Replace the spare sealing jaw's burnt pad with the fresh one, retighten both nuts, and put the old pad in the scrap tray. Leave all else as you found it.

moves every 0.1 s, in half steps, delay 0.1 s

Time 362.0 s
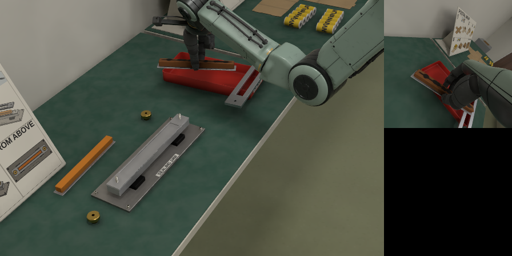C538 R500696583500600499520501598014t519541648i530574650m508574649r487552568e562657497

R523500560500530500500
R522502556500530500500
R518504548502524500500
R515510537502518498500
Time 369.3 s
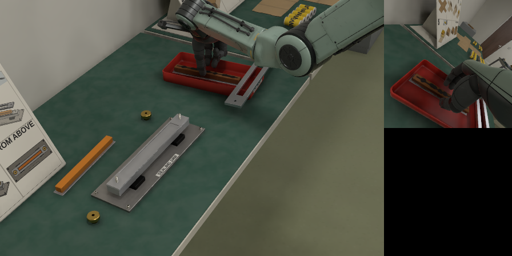C538 R506710599499600500544500590036t520529649i530583650m508584650r487549580e557649508

R492446495498496498500
R483448483498494498500
R474454470500492500500
R471472460500482500500
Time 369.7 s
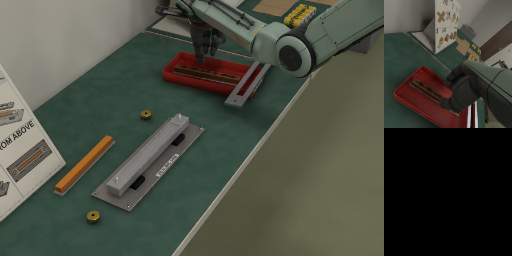C538 R504698597500600500541500591036t520529649i530583650m508584650r487549580e556649506

R466488453498472498500i500501500
R460498447498470498500
R452500442500472500500
R453502440500474502500
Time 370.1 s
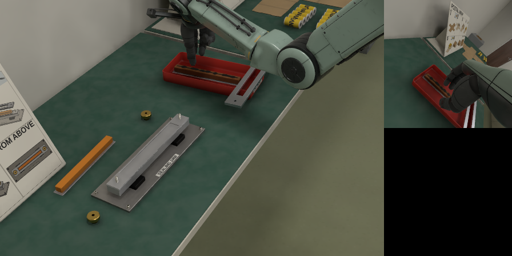C538 R495695586501600500522500598036t520529649i530584650m508584650r487549580e557653499

R453502440500474502500
R453502440500472500500
R453500440498472500500
R453500440498474500500
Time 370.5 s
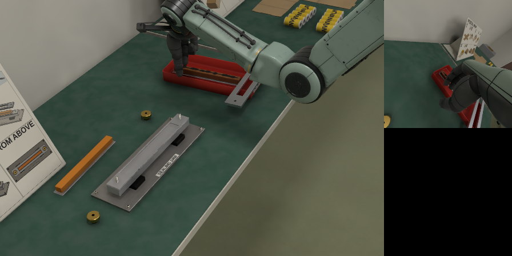C538 R485696572501600500501500600036t520529649i530584650m508584650r487549580e557656492

R451500440500474500500
R451500440500472502500
R450498442498472502500
R452498442498474500500
